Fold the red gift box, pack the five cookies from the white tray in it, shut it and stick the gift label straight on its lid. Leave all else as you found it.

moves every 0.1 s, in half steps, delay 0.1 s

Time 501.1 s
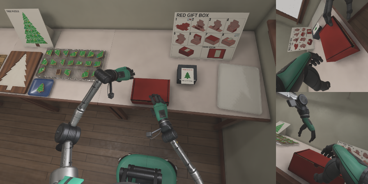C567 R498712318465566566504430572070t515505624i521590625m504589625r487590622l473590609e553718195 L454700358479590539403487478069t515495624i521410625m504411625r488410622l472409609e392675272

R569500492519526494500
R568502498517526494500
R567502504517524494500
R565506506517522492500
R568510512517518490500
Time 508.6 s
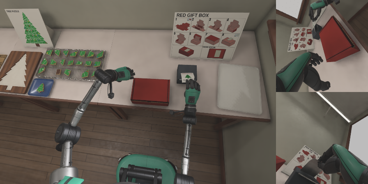C567 R549704348511529595503404529000t516540624i522549625m504551625r487546621l472549609e531721214 L454700358479590539403487478069t515495624i521410625m504411625r488410622l472409609e393675272

R487472490
R480474488
R476476489
R474476489
R474478487
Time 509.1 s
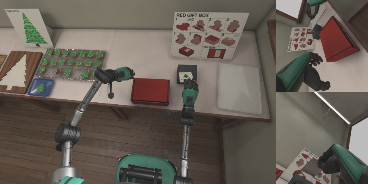C567 R544696345511529595503404529000t516540624i522549625m504551625r487546621l472549609e529721211 L454700358479590539403487478069t515495624i521410625m504411625r488410622l472409609e393675272

R476484489
R483488492
hold
hold
R500500500t503517494
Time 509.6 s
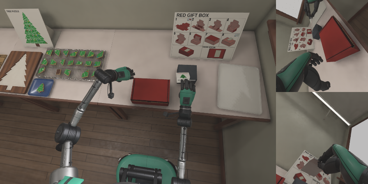C567 R540694344511529595503404529000t516540624i522549625m504551625r487546621l472549609e527722210 L454700358479590539403487478069t515495624i521410625m504411625r488410622l472409609e393675272

hold
hold
R500498500
hold
Re516500498
hold
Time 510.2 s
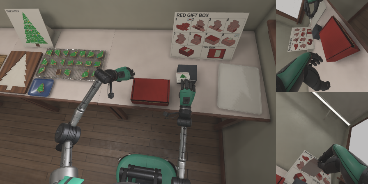C567 R540694344511529595503404529000t516540624i522550625m504551625r487546621l472549609e528722210 L454700358479590539403487478069t515495624i521410625m504411625r488410622l472409609e392675272

hold
hold
Re512500499
hold
hold
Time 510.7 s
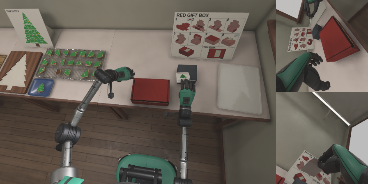C567 R540694344511529595503404529000t516540624i522550625m504551625r487546621l472549609e530722209 L454700358479590539403487478069t515495624i521410625m504411625r488410622l472409609e392675272

Re514498498
hold
Re518498498
hold
Re524498499
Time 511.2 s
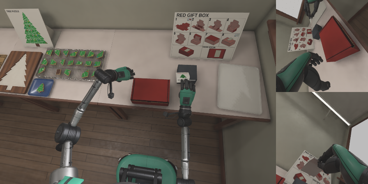C567 R540694344511529595503404529000t516540624i522550625m504551625r487546621l472549609e533721209 L454700358479590539403487478069t515495624i521410625m504411625r488410622l472409609e393675272

Re534496498
Re544492499
R500498500500498500500e556488499
R496500498e546490500
R487502495500500500500e514498498
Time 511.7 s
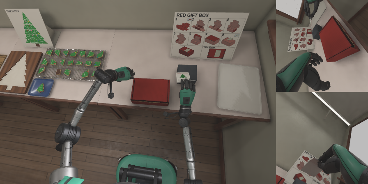C567 R540694344510529595503404529000t516540624i522550625m504551625r487546621l472549609e543720209 L454700357479590539403487478069t515495624i521410625m504411625r488410622l472409609e393675272

R475500491500502502500e491504495
R464500488500504504500e479506492
R456500485500504504500e479506492
R452500486500502504500e487504493
R454502487500502504500e489504495
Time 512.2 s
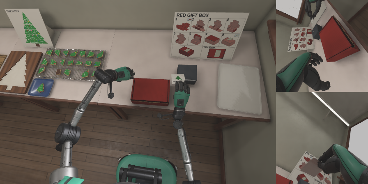C567 R530694341512529595506404528000t516540624i522550625m504551625r487546621l472549609e541721207 L454700357479590539403487478069t515495624i521410625m504411625r488410622l472409609e392675272

R454502489500504504500e488502499
R452502490e494500503
R452502490500502502500e503498506
R455504491t504517493i497489495m501494497e509498509
R457506493
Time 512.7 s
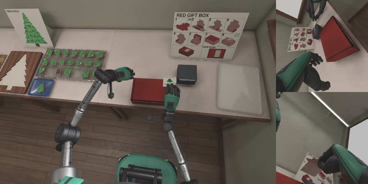C567 R518695338513529595510404528000t516540624i522550626m504551625r487546621l472549609e540721208 L454700357479590539403487478069t515495624i521410625m504411625r488410622l472409609e393675272

R455508493e489502505
R453510492i500489496m500496498e491500505
R453508492e499496512
R453508494e504494518
R455510497e505494522
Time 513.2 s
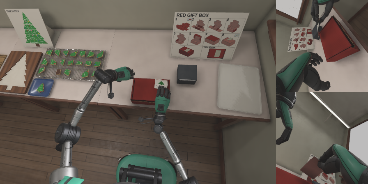C567 R506697336513529595509404528000t517541624i521551626m504551625r487546621l472549609e539720211 L454700357479590539403487478069t515495624i521410625m504411625r488410622l472409609e392675272

R458514499
R462512499e492498515
R469510498
R484504500t502516493i499488495e501496510
hold
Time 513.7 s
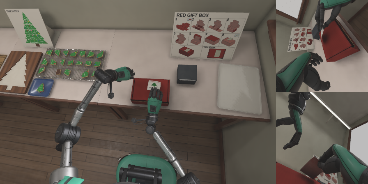C567 R497700336513529595509404528000t517540624i521551626m504551625r487546621l472549609e538719214 L454700357479590539403487478069t515495624i521410625m504411625r488410622l472409609e392675272

hold
hold
hold
R498498500500500498500
R498498500500498496500
R498498500499498494500
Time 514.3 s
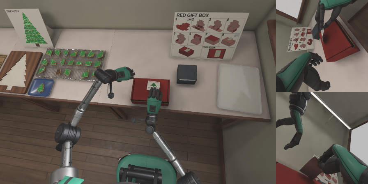C567 R497700336514529595509404528000t517540624i521550626m504551625r487546621l472549609e538719215 L454700358479590539403487478069t515495624i521410625m504411625r488410622l472409609e392675272

R498498500499498490500
R496496500499498490500
R496496500499496490500
R498496500499496492500t501516494
R500498500499498494500
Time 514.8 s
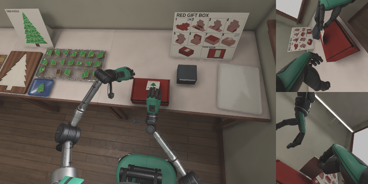C567 R496700336513529595501404529000t517540624i521551626m504551625r487546621l472549609e540719215 L454700358479590539403487478069t515495624i521410625m504411625r488410622l472409609e393675272

hold
hold
hold
R500502502 L508500499
R500506502 L516500498
R502510500 L530500496498498500500
